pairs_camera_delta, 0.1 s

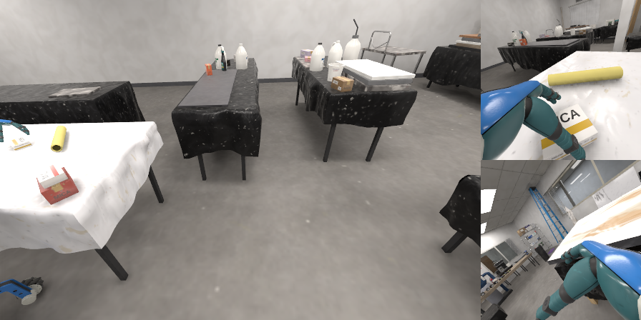R -782 106 233, 98 9 16, 8 57 -81, 96, tips 15 -12 123, 21 106 124, 4 106 125. L -1358 -142 1206, 46 86 22, -62 48 -62, 96, tips 15 12 123, 21 -105 125, 4 -106 125. Base. Camera 1349, -4 -81 -58

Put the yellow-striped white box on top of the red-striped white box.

R: position x=+0 y=+0 z=+0 rotation rx=+0.1 ry=+0.0 rz=+0.0 | L: position x=+0 y=+4 z=+2 thumb thumb_x=+0 thumb_y=+0 thumb_z=+1 index index_x=+0 index_y=-2 index_z=+0 middle middle_x=+0 middle_y=+0 middle_z=+0
